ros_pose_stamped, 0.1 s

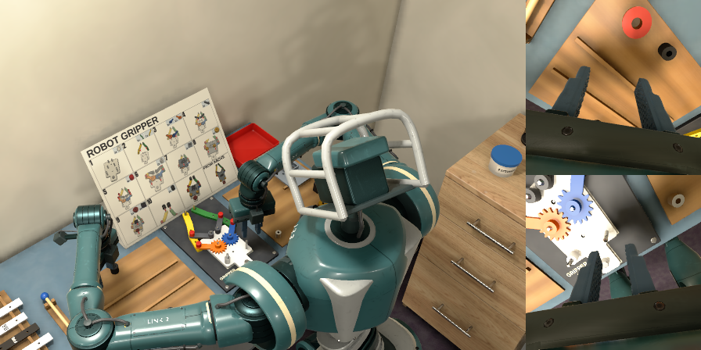R 356 -35 98, 1 0 -100, -37 -93 -1, 28. L 479 337 108, 0 0 -100, 51 -86 0, 52. Base. Camera -429 694 1386, 51 -49 -71, -67 -74 3
right_pose: {position: {x: 0.3563, y: -0.0347, z: 0.0981}, orientation: {x: -0.982, y: 0.191, z: -0.004, w: 0.002}}
right_gripper: {position: 0.0279}
left_pose: {position: {x: 0.4792, y: 0.3369, z: 0.1081}, orientation: {x: -0.965, y: -0.264, z: 0.002, w: 0.001}}
left_gripper: {position: 0.0523}
base: {forward: 0.0000, left: 0.0000, turn_left: 0.000}

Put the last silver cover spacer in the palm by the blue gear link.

right_pose: {position: {x: 0.3496, y: -0.0877, z: 0.0931}, orientation: {x: -0.982, y: 0.190, z: -0.002, w: -0.001}}
left_pose: {position: {x: 0.4792, y: 0.3372, z: 0.1080}, orientation: {x: -0.965, y: -0.264, z: 0.002, w: 0.001}}
base: {forward: 0.0000, left: 0.0002, turn_left: 0.000}
